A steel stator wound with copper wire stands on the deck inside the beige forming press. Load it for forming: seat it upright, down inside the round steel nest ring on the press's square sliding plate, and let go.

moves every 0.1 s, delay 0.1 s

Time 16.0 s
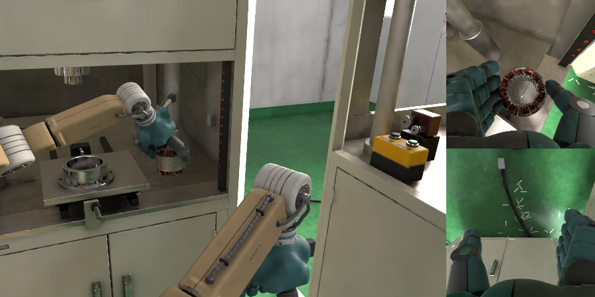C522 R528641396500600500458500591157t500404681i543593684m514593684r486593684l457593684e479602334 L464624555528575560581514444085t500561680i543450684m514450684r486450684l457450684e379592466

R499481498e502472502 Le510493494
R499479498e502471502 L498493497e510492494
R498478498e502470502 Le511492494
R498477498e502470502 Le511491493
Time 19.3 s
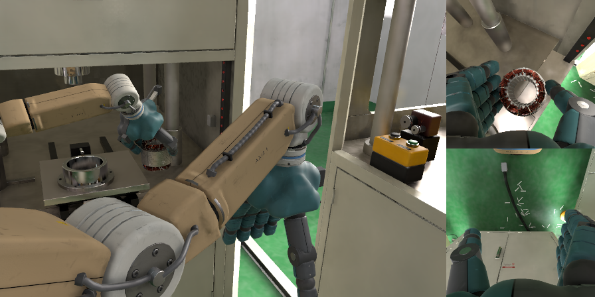C522 R528608396499600500458500591157t500404681i543593684m514593684r486593684l457593684e478564333 L451615545520575564588514455085t500561680i543450684m514450684r486450684l457450684e368573457

L474480487499493500500
L476481490499493500500
L478482492500493500500
L479484491500492501500
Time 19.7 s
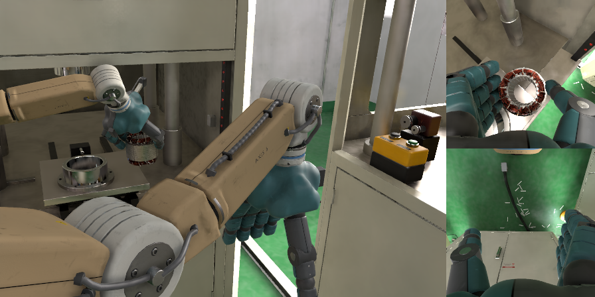C522 R528608396499600500458500591157t500404681i543593684m514593684r486593684l457593684e478564333 L441609541514575565592514465085t500561680i543450684m514450684r486450684l457450684e359568458

L480486492499491501500
L481486493499491500500
L481486494500490500500
L481487494500489501500
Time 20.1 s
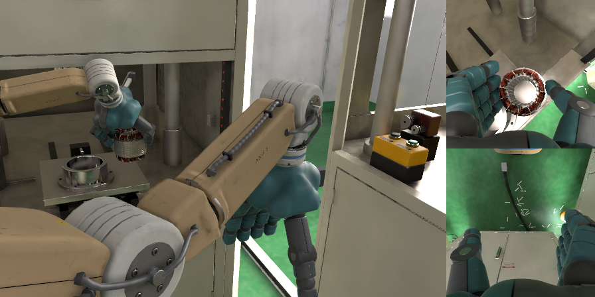C522 R528608396500600500458500591157t500404681i543593684m514593684r486593684l457593684e478564333 L435606539506575566596513475085t500561680i543450684m514450684r486450684l457450684e356566459

L482488494500488500500
L482488494500487500500
L481489494500487501500
L481491494500487500500
